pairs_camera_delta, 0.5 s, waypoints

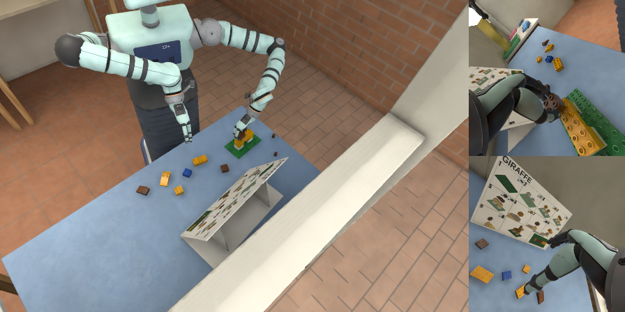R -180 -96 1097, -6 55 83, 36 79 -50, 81, tips 13 -10 103, 18 89 104, 3 89 105. L 27 -97 1329, -5 55 83, 70 -57 43, 26, tips 13 -18 105, 18 -57 105, 3 -57 106. Camera 1156, 6 -55 -83

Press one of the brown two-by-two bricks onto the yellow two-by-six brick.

R: position x=+0 y=+0 z=+0 | L: position x=-4 y=+6 z=+10 rotation rx=+0.1 ry=+0.2 rz=+0.5 grip=-15 thumb thumb_x=+1 thumb_y=-18 thumb_z=-4 index index_x=-1 index_y=+10 index_z=-3 middle middle_x=+0 middle_y=+7 middle_z=-2
